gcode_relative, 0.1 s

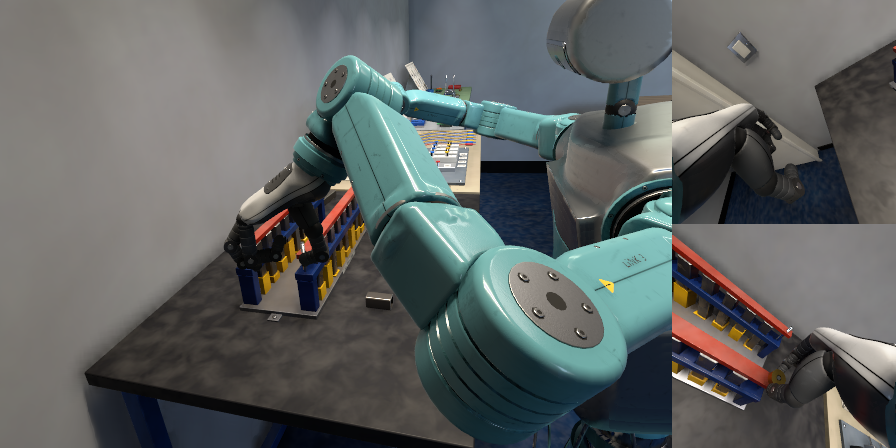R 595 -393 159, 0 0 -100, 99 -16 0, 11, tips 17 27 124, 16 62 125, 6 45 63. L 516 292 249, 1 0 -100, -93 -38 -1, 28, tips 16 -17 107, 17 -76 108, 6 -44 74. Base. Camera 301 709 502, 29 -87 -39, -96 -28 -8

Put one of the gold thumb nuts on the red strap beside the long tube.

T1 G91 G1 X0.0 Y0.0 Z0.0 A0.0 B0.0 C0.0 S11.8
T1 M100 (thumb) -0.1 -3.8 0.6
T1 M100 (index) 0.1 3.2 0.6
T2 G91 G1 X-9.4 Y-6.0 Z-7.0 A0.0 B-0.1 C3.7 S28.1
